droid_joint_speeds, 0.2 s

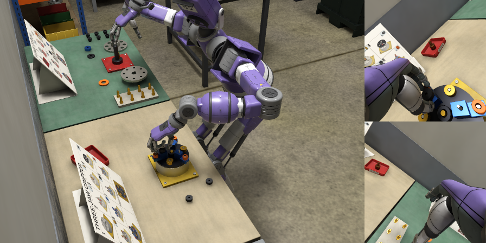R joints 133 49 -53 125 -94 114 -109, 422 -156 332, 0 0 -100, 100 0 0, 96, tips 15 -12 123, 21 106 124, 4 106 125, -13 107 122. L joints 150 87 -117 115 84 -55 13, 484 356 122, -1 0 -100, -96 28 1, 32, tips 15 -24 124, 24 -70 125, 6 -70 125, -10 -41 66. Torso joints 363. Base. Camera 888 1447 1211, -32 -70 -64, -90 43 -2

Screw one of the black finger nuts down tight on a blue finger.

[0.00, 0.00, 0.00, 0.00, 0.00, 0.00, 0.00, 0.00, 0.000, 0.000, 0.000, 0.000, 0.000, 0.000, 0.000, 0.000, 0.000, 0.000, 0.000, 0.000, -0.15, -0.22, 0.12, 0.47, -1.27, -0.78, 2.67, 0.67, 0.000, 0.000, 0.000, 0.000, 0.000, 0.000, 0.000, 0.000, 0.000, 0.000, 0.000, 0.000, 0.000, 0.000, 0.000, 0.00]
